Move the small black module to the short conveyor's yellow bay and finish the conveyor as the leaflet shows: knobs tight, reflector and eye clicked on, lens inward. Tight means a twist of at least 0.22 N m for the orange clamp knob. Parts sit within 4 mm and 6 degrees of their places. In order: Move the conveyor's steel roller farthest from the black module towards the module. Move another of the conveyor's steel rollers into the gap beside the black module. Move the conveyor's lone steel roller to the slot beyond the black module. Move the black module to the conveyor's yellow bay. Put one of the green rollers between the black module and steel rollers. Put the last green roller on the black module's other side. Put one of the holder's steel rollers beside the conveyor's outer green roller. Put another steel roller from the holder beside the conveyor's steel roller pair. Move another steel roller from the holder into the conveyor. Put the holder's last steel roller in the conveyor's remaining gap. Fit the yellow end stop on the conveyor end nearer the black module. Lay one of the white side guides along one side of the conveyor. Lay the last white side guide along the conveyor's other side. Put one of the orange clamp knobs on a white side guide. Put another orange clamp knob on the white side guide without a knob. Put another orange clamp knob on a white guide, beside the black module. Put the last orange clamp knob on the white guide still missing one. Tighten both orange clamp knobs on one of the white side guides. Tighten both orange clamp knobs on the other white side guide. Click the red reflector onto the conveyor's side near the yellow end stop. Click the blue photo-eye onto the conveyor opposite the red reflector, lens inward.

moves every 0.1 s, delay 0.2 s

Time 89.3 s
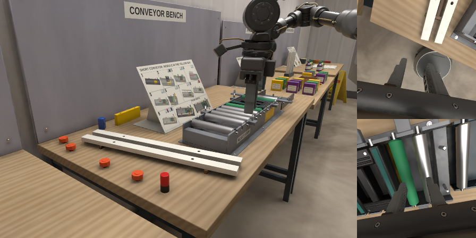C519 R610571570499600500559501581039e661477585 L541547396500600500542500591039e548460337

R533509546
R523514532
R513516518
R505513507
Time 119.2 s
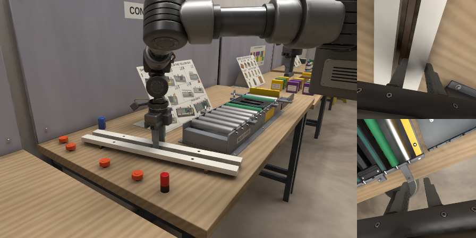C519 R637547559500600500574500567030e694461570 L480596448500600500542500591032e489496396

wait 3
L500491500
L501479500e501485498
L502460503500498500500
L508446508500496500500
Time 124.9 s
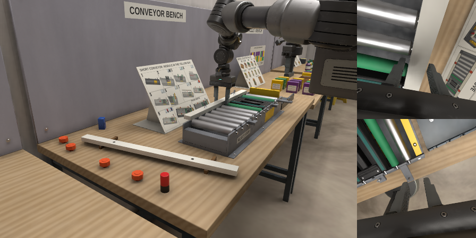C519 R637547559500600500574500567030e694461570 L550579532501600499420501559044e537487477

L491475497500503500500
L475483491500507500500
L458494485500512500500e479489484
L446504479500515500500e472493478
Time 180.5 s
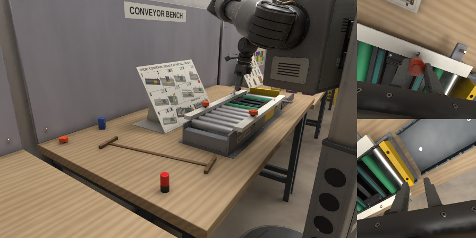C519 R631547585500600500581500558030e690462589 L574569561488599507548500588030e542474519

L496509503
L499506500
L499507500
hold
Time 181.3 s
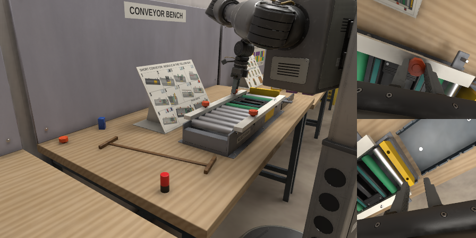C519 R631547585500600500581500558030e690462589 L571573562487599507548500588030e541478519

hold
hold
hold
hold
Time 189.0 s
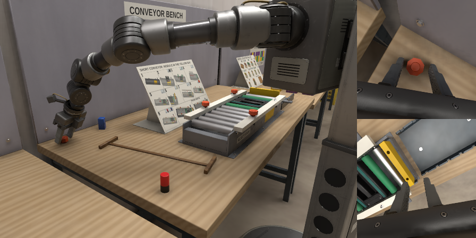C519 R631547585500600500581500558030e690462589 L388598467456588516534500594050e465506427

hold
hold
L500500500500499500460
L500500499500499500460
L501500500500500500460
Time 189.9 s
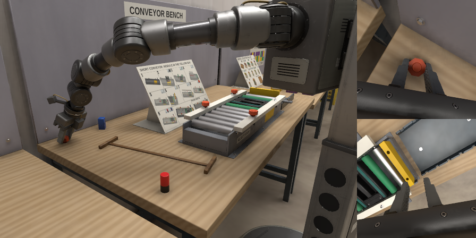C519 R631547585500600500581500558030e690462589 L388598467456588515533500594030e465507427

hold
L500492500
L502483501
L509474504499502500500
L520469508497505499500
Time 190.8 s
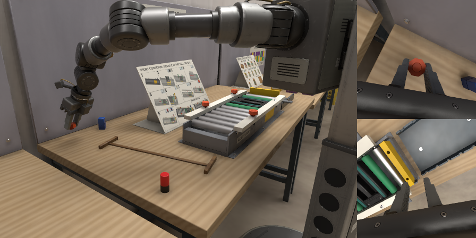C519 R631547585500600500581500558030e690462589 L397584471459590516541503591030e465497420

L554468523494516495500
L555468523495517495500
L555469523495516495500
L555468523496516495500
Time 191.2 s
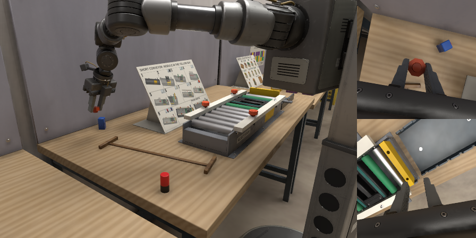C519 R631547585500600500581500558030e690462589 L419570480467593517561507579030e466489415

L554468523496516496500e501480512
L555468523496517496500e502476515
L555468524496517496500e503471519
L556468524497517496500e506465521
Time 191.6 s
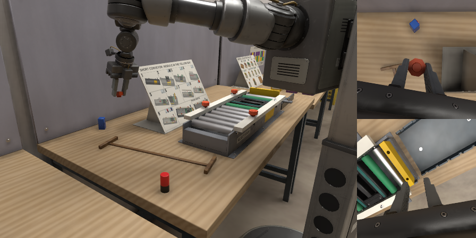C519 R631547585500600500581500558030e690462589 L441557489475595519577508563030e466482416

L555468523497517496500e509461523
L556469522497517495500e509467522
L557470522498517495500e509472523
L558474522499517496500e513468524
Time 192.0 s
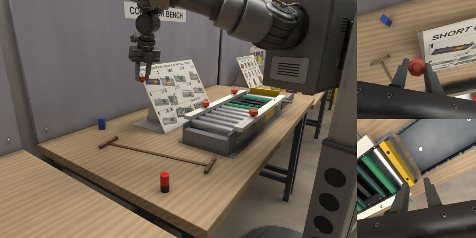C519 R631547585500600500581500558030e690461589 L464544497484597519590507542030e469469424

L559479522499518496500e514469525
L562484521499519496500e513476527
L564489520500519495500e510484528
L565495518500519495500e509490530
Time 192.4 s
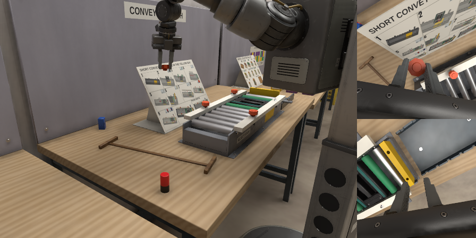C519 R631547585500600500581500558030e690462589 L487534506493598520598503519030e474456433

L565501517501519495500e508496534
L565507515501519496500
L565512515502519496500
L565516513502519496500
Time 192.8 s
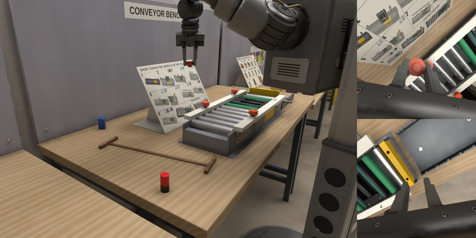C519 R631547585500600500581500558030e690462589 L513533513504598521600498492030e478451445

L564518512503518496500
L564519512503518496500e518508549
L565520512504518496500e522509551
L565519512504518496500e525512551
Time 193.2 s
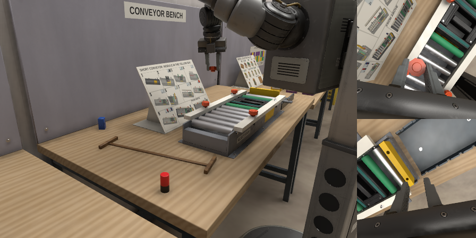C519 R631547585500600500581500558030e690461589 L539539517513597522594495467030e483452463

L565519511504518496500e528515551
L564519511505518496500e531518550
L565520511506518496500e535520549
L564520511506518497500
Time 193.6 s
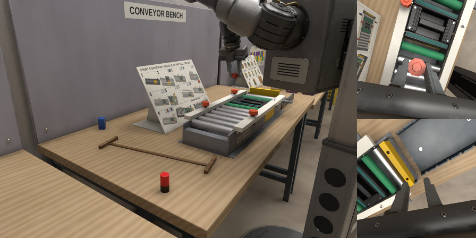C519 R631547585500600500581500558030e690462589 L565547522523595523582493444030e493456484

L564519511506517497500
L563519511507517497500
L559523510507516497500
L551526509506513497500
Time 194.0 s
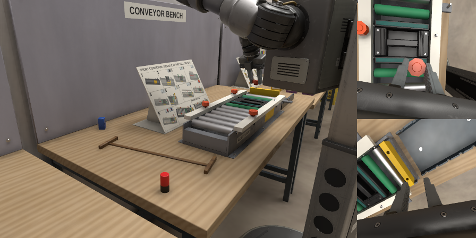C519 R631547585500600500581500558030e690461589 L590555526532592523566496425030e509465502

L536525506504509497500e524529519
L520521503503505498500
L508515501
L502509500
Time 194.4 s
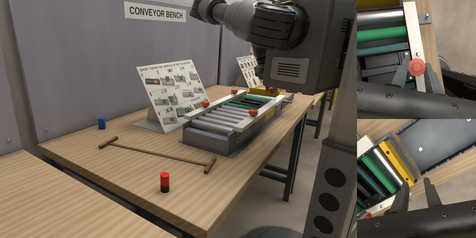C519 R631547585500600500581500558030e690462589 L608565529539589524553500415030e523477514

hold
L500501500
hold
hold
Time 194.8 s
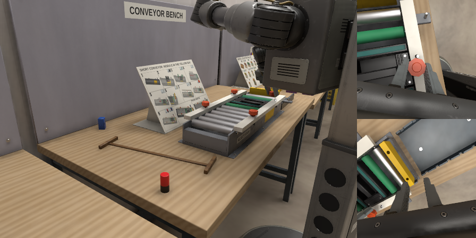C519 R631547585500600500581500558030e690462589 L609568529540588524552500414030e525481515

hold
hold
hold
L500500499
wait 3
L507503503
L513506507
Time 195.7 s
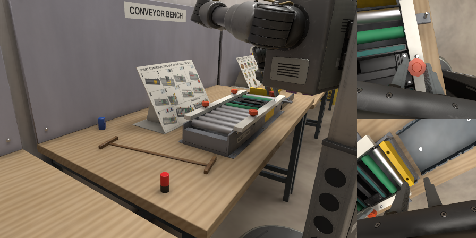C519 R631547585500600500581500558030e690462589 L609568529540588524552500414030e525482515

L513510508
L509511506
L505510503
L501507500
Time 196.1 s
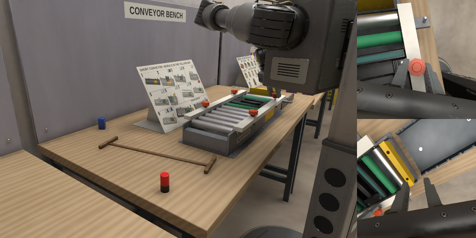C519 R631547585500600500581500558030e690462589 L613571531540588524552500414030e529484517

hold
hold
hold
hold
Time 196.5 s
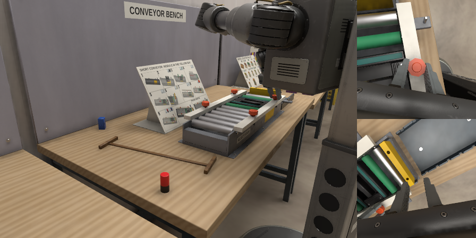C519 R631547585500600500581500558030e690462589 L614573532540588524552500415030e530486518

hold
L500500500
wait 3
L500500500500500500514
hold
hold
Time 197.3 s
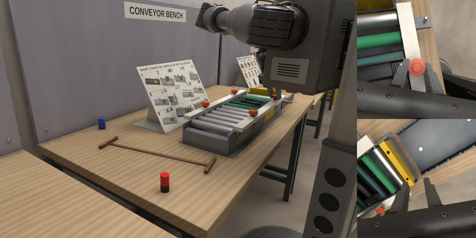C519 R631547585500600500581500558030e690462589 L614573532540588524552500414030e530486518

hold
hold
hold
L500492499
L499484499
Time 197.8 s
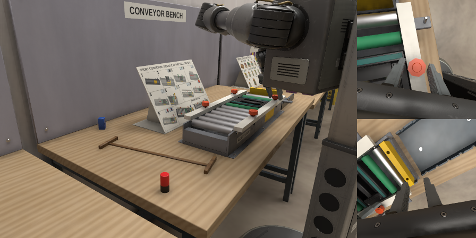C519 R631547585500600500581500558030e690462589 L614573532540588524552500414044e530486518

L495478499500501501500
L489477498499501503500
L471484494497502507500
L452492490496504510500
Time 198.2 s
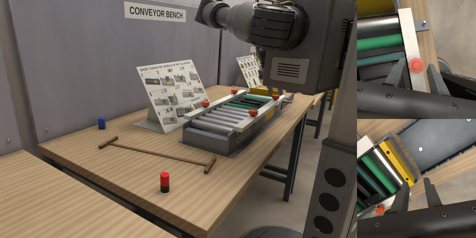C519 R631547585500600500581500558030e690462589 L613566532539589524551501414044e529482517

L439499488494505512500
L434503487494506513500e471481480
L435504487493506513500e474482480
L440504488494506513500
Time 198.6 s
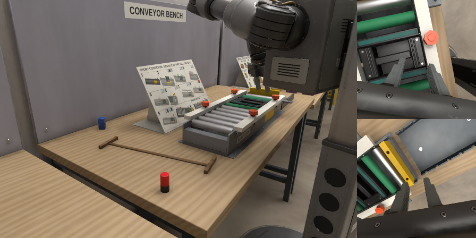C519 R631547585500600500581500558030e690462589 L593563528527595517546502411044e520473511

L452503490495504510500
L467502493496503507500
L480502496497502504500
L490501498498501503500
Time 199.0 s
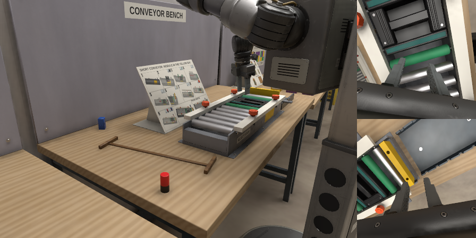C519 R631547585500600500581500558030e690462589 L571565524513599508540502408044e510467504

L496501499
hold
L500500500
hold
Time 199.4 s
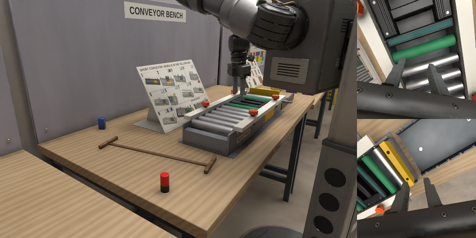C519 R631547585500600500581500558030e690462589 L567565523510599506538502408044e509466503

hold
B496500502
B486500509
B472499520
B458499532
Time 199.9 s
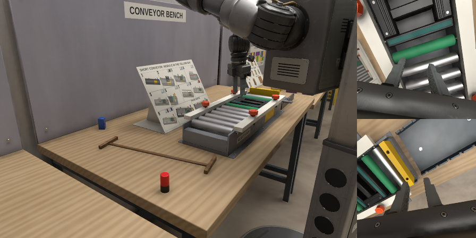C519 R631547585500600500581500558030e690462589 L567565523510599506538501408044e509466502

R501497495 L501498494 B447498538
B441497541
B442497542
B445497537
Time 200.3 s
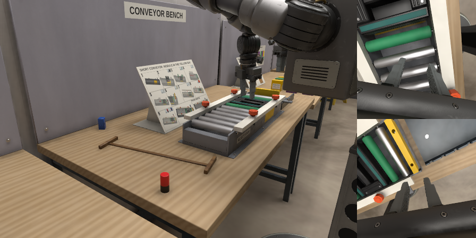C519 R632547570500600500576500565030e691462580 L573565502510599507546502411044e516466481

B452498531
B465498522
B479499513
L498501503
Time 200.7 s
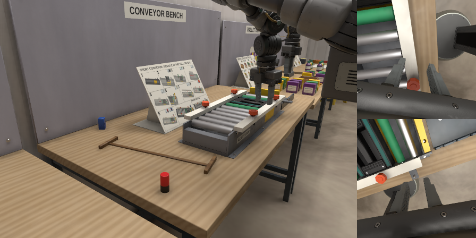C519 R634547552500600500569500572030e690462569 L582565479509599508555502416044e528466451

R497502503
hold
hold
hold
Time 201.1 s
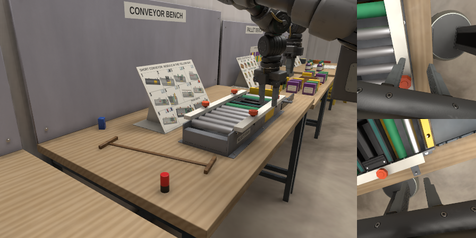C519 R634547550500600500568500573030e690462566 L583565477509599508556502417044e531466445

hold
R500500500
hold
hold
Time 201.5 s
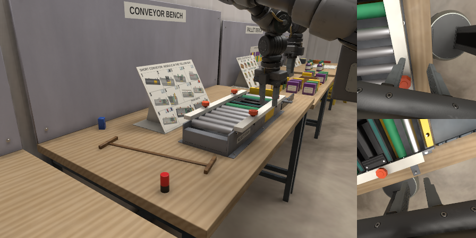C519 R634546550500600500568500573030e691462566 L584565477509599508556502417044e531466445

hold
R499501497500495500518e497495498 L500499498500494500504 B500500500
R496503495500488500500e493491497 L498499498499486499500
R491506492500476500500e487492498 L495500498497474498500
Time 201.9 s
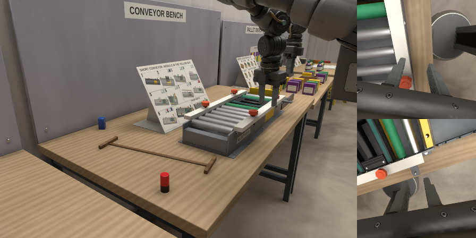C519 R634547550500600500568500574030e691462566 L584565477509599508557502418044e531466445

R487509489500466500500e481497499 L493500498496463498500
R486511487500459500500 L493500497495455498500
R485512485500455500500 L493499497495451498500
R484512484500454500500 L493498497495449498500
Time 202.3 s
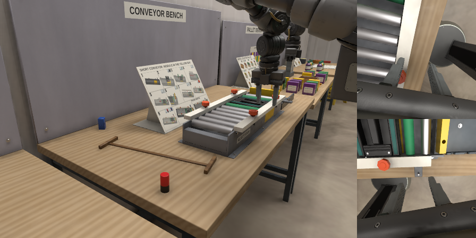C519 R630550547500600500536500593048e686459565 L582565476508599507585497447048e530466444

R484512485500454500500 L492498497496449499500e499499498
R484512485500454500500 L491499497496449499500e498498497
R484512484500453500500 L492499497496449499500e496499496
R484512484500453500500 L493499496496449499500e497501497
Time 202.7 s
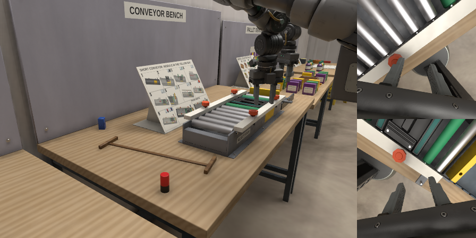C519 R624555541500600500472500596048e675461565 L579564475505600505598494516048e529467443

R484512485500454500500 L493499496497448499500e498500497
R486513486499458500500 L492499496497449499500
R487513488499462500500 L492499497497449500500
R491512491500471501500 L492499497497449500500
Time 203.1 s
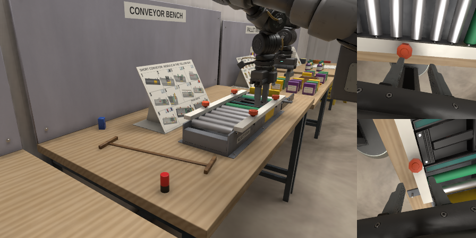C519 R617560535500600501419500559048e664463564 L575564474504600504562494578048e527467442

R494511494500482501500 L492499497497449500500
R497508497500491500500 L492499497498448500500e497499496
R499505498500496500500 L493499497498449501500e499498498
R500502499 L493500497498452501500e498500498
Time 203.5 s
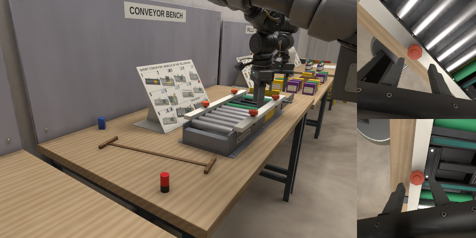C519 R614565531500600500404500526048e657466564 L572564472502600502495498600048e525468440

L494501497498457500500e498503498
L495503498499467500500
L496506498500478501500
L498506498500488501500
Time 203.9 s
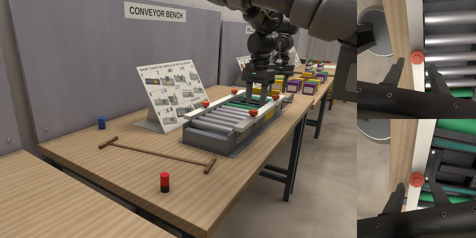C519 R614566531500600500403500524048e656467564 L569564471501600500435500576048e525468439

R500500500 L500505499500495500500
hold
L500501500
hold
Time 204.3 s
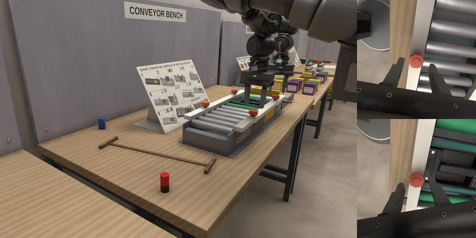C519 R613566531500600500403500524048e656467564 L569566471500600500424500565048e524470439

hold
R500501500500494500500 L500500500500494500500
R500501500500487500500 L500501500500487500500
R500502500500478500500 L500503500500478500500
R500503500500471500500 L501504500500471500500
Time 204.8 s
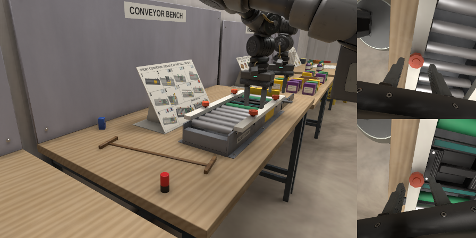C519 R613566531500600500402500519048e656468564 L569566471500600500421500561048e524470439

R500504500500467500500 L501504500499467500500
R500504500500466500500 L501504501499467500500e501503503
R500504500500470500500 L500504501500470500500e501502502
R500506500500474500500 L500505500500474500500
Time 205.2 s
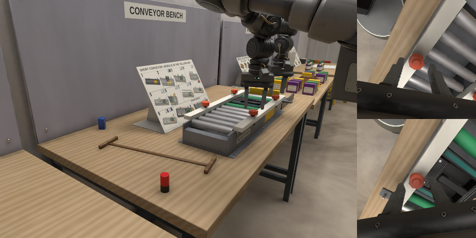C519 R613567531500600500402500478048e656469564 L569568471500600500403500524048e523473440

R500510500500483500500 L500510500500483500500
R500514500500492500500 L500514500500492500500
R500512500 L500512500
R501508500500500500460 L500507500500500500460
